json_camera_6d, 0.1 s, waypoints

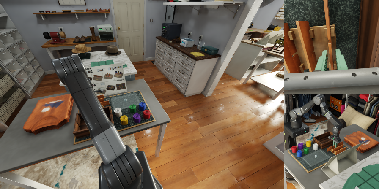R -408 93 930, 0 77 64, 33 61 -72, 20. Base. Camera 728, 0 -76 -65
{"arm": {"position": [-0.408, 0.093, 0.930], "rotation": [0.945, -0.208, 0.251, 0.326, 0.609, -0.723], "gripper": 0.020}, "base": [0.000, 0.000, 0.000]}

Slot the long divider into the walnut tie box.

{"arm": {"position": [-0.407, 0.093, 0.930], "rotation": [0.946, -0.211, 0.248, 0.325, 0.613, -0.720], "gripper": 0.000}, "base": [0.000, 0.001, -0.001]}
